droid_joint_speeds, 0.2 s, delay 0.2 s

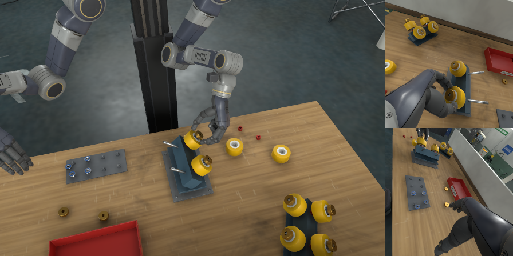R joints 69 44 -19 76 56 -113 -74, 389 -491 153, 0 0 -100, 71 70 0, 96, tips 15 -12 123, 21 106 124, 4 106 125, -13 107 122, -28 104 102. L joints 95 -29 -87 118 -1 -89 29, 425 55 126, 0 -72 -70, -85 -37 38, 38, tips 16 -21 124, 23 -73 126, 6 -74 126, -10 -40 66, -22 -39 59. Torso joints 664. Base. Camera 1010 -122 870, -63 16 -76, 25 97 0

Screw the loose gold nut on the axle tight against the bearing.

[0.00, 0.00, 0.00, 0.01, 0.00, -0.01, 0.01, 0.00, 0.000, 0.000, 0.000, 0.000, 0.000, 0.000, 0.000, 0.000, 0.000, 0.000, 0.000, 0.000, 0.000, 0.000, 0.000, 0.19, -0.37, -0.14, -0.13, -0.62, -0.22, 0.34, 0.60, 0.000, 0.000, 0.000, 0.000, 0.000, 0.000, 0.000, 0.000, 0.000, 0.000, 0.000, 0.000, 0.000, 0.000, 0.000, -0.001, 0.000, 0.000, 0.00]
